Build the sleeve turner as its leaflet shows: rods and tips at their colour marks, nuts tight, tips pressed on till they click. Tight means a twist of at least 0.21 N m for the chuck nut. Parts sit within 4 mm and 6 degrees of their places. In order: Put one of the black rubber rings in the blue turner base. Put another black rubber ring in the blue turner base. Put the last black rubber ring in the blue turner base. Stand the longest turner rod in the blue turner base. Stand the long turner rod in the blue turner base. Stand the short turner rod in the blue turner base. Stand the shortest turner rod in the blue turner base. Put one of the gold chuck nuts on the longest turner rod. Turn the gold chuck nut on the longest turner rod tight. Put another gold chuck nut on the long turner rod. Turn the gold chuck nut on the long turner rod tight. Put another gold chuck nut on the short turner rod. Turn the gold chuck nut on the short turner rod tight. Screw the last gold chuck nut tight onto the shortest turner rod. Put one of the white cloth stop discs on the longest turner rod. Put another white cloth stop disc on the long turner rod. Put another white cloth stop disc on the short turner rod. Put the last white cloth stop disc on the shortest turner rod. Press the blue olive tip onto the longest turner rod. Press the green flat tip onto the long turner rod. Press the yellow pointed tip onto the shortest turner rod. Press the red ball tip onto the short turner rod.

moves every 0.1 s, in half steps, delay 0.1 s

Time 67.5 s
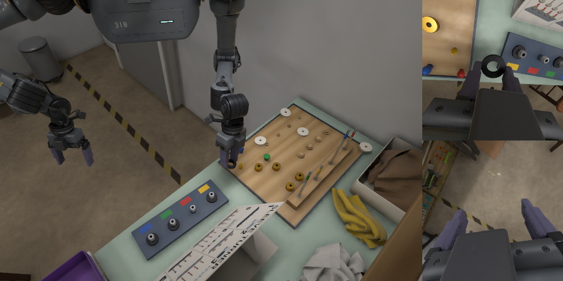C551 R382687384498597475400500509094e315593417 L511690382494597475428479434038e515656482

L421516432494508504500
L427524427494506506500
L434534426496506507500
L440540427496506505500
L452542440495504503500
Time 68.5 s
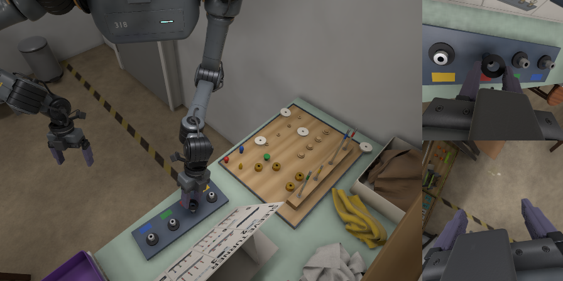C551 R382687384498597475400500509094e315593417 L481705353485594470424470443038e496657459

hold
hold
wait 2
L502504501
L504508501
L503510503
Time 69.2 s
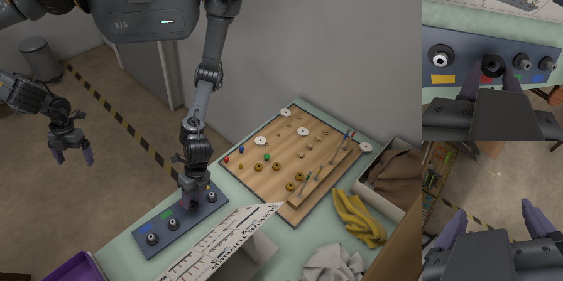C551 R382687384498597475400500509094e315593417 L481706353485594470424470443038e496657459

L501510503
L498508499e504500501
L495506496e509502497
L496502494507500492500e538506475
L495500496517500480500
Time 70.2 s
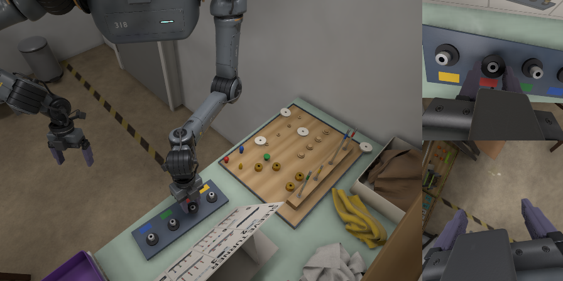C551 R382687384498597475400500509094e315593417 L480709353508599487420498440038e513656441

L502510501
L500510500
L500512500
L500512500
L499512502
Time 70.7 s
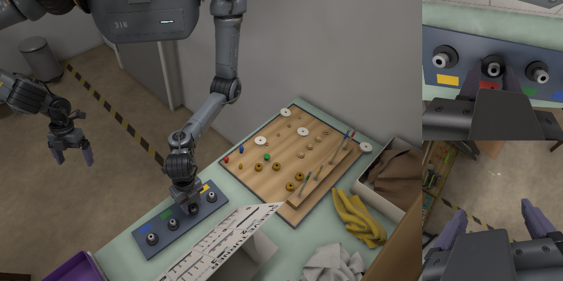C551 R382687384498597475400500509094e315593417 L481712353509599488420500440038e512656440

L500510500
L500510500
L500510500
L500508500
hold
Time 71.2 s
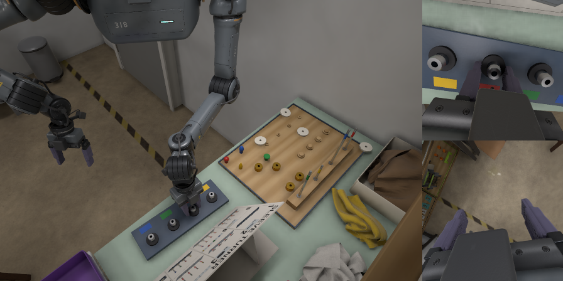C551 R382687384498597475400500509094e315593417 L481715353509599488420500440038e511656441

L500504500500500500500
hold
L500500500
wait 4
L500500500500500500515
L500500500500500500514
hold
hold
hold
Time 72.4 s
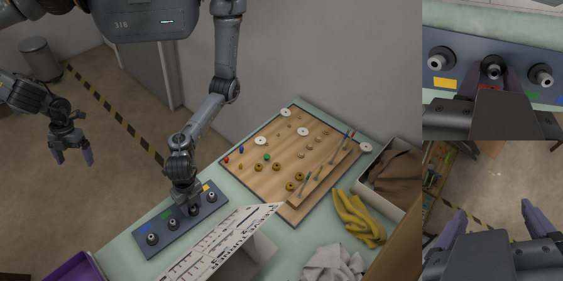C551 R382687384498597475400500509094e315593417 L481715353509599488420500440049e511656441

hold
L497498503
L493494508
L487482519
L480468529
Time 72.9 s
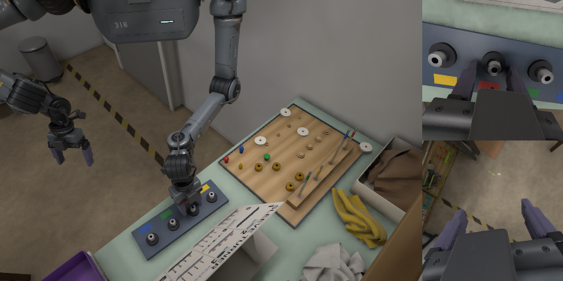C551 R382687384498597475400500509094e315593417 L480715354509599488420500440052e511656441

L484462535501498498503
L498464537499496497500
L522472537497492495497
L551484538498488493500
L574490537496486492491
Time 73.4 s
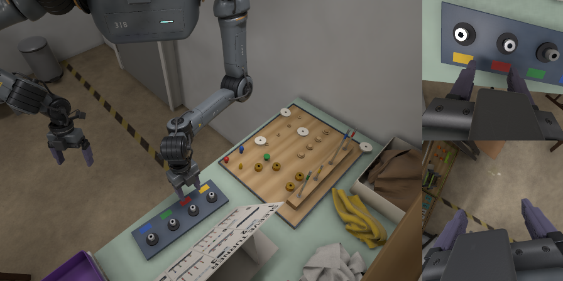C551 R382687384498597475400500509094e315593417 L479706363512598487422501437055e522656443

L590492540495482490500
L598494541496480488489
L603494540496480488500
L603492538495480490497
L603490538493480489500
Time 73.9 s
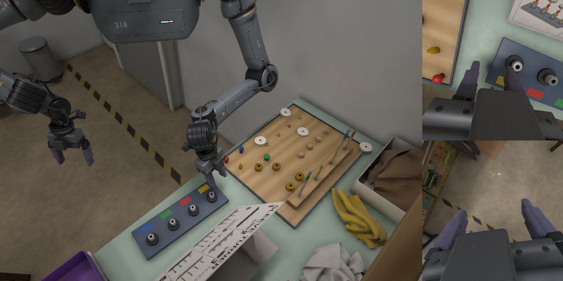C551 R382687384498597475400500509094e315593417 L507703375525596485435505424041e545651450

L604488536494480487500
L606488535496482488500
L608490531496480488495
L610492530494480487500
L609492526494480487497
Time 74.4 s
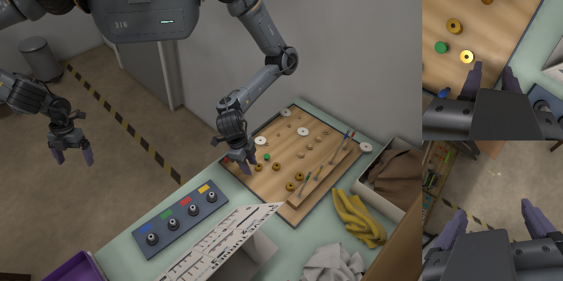C551 R382687384498597475400500509094e315593417 L536700384538591485452506413036e563642461

L608492525494480487500
L604490522494480487500
L604488522494480487500
L605488520494480487495
L608488517496480488500
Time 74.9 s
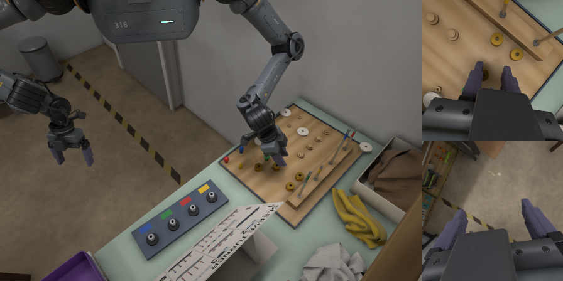C551 R382687384498597475400500509094e315593417 L566697391550586488470504405028e570636472

L607490514496482488500
L602494515494482487500
L592496516493482489496
L577496515497486491500
L558496511498490493500
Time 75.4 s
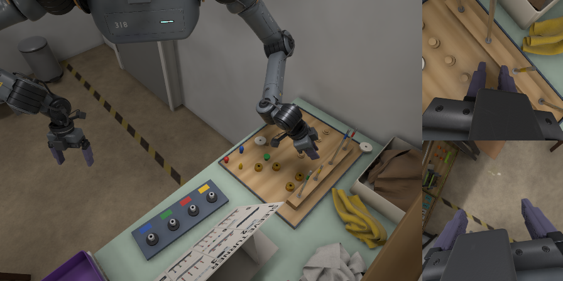C551 R382687384498597475400500509094e315593417 L593695395560580493487501401024e564639480

L538496506497494495500
L519500506
hold
hold
hold
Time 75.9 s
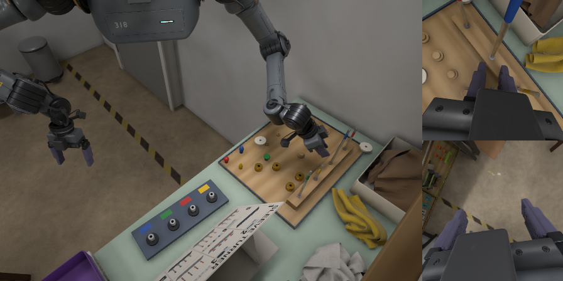C551 R382687384498597475400500509094e315593417 L601694397563578495491501400024e560641482

L501500498500498500500
hold
L503502499
L504508499
L513520498e457528496
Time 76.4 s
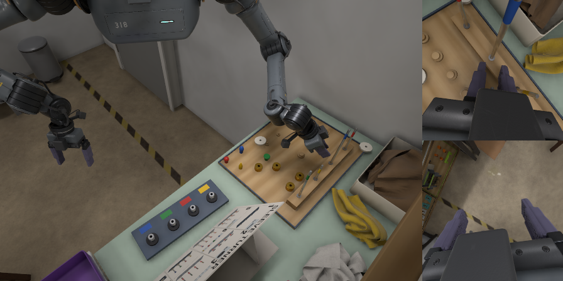C551 R382687384498597475400500509094e315593417 L601695396563578495492501400024e560641481

L528532497498500499500e437540494
L533542496
L537546497
L533538496
L522526499
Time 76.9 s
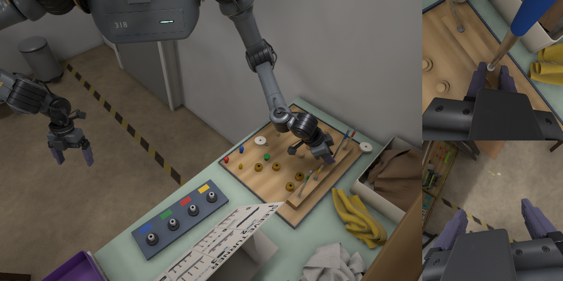C551 R382687384498597475400500509094e315593417 L609705395563578495492500400024e547650479

L511514499
L504504499
hold
hold
L500500500500500500476
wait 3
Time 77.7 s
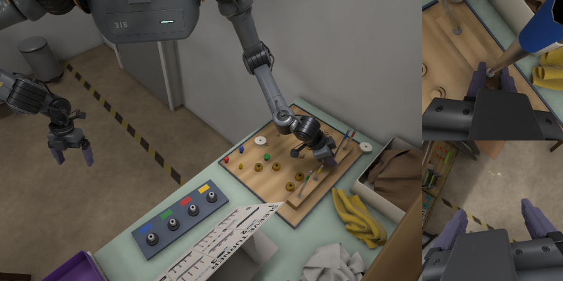C551 R382687384498597475400500509094e315593417 L611707395563578495492500400024e544651477

hold
hold
hold
hold
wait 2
L500490500
